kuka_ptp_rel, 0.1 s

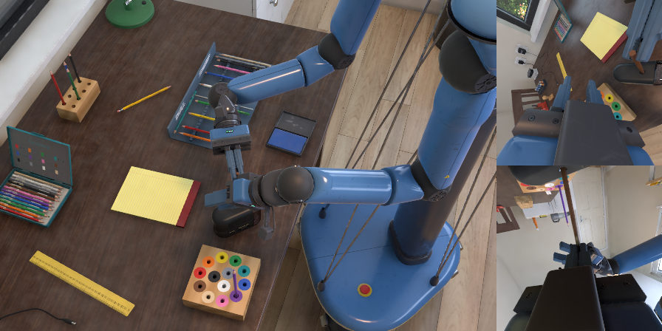R joints -10 8 79 80 -80 89, 477 73 210, 0 99 -17, -100 0 0, 6. L joints 2 -7 119 24 -65 -95, 537 152 235, 71 -34 -61, -68 -12 -72, 32. Torso joints 739. Base. Camera 564 850 1357, -8 -57 -82, -98 18 -2

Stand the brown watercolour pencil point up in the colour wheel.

R: PTP_REL {A1 -0.10, A2 -0.35, A3 2.77, A4 -0.39, A5 -0.35, A6 2.43}
R: GRIP(0.3)
L: PTP_REL {A1 -0.32, A2 1.10, A3 -0.65, A4 -0.02, A5 -1.74, A6 2.33}
